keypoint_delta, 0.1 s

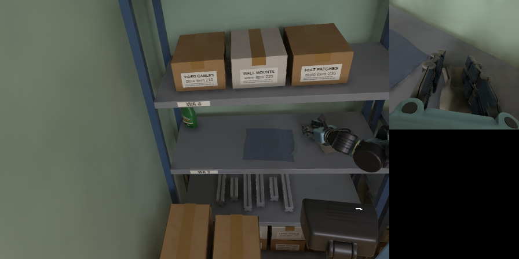R 420 918 1096, -22 38 90, 97 -3 25, 42. Camera 958, -8 62 78, 99 12 0

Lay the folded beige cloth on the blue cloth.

R500501500500501500500501500
